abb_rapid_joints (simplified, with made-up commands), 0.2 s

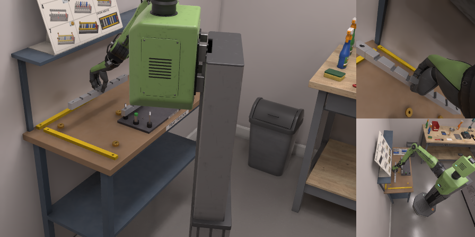R joints -57 96 87 -11 117, 379 -585 138, 0 0 -100, 91 -42 0, 15, tips 14 32 124, 21 61 125, 4 62 125, -13 61 121. Torso joints 895. Base. Camera -60 1086 964, 5 -87 -49, -99 -9 5
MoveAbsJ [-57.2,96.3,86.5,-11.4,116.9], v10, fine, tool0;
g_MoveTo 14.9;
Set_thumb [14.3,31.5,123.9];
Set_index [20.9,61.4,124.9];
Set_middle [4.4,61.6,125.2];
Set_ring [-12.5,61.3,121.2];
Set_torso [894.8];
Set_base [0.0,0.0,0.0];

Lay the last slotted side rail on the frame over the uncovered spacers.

MoveAbsJ [-57.3,96.3,86.5,-11.4,117.0], v150, fine, tool0;
g_MoveTo 0.0;
Set_thumb [13.5,49.9,117.2];
Set_index [20.4,51.0,121.6];
Set_middle [4.0,55.9,123.4];
Set_ring [-12.3,59.7,120.4];
Set_base [-33.3,-0.1,0.5];
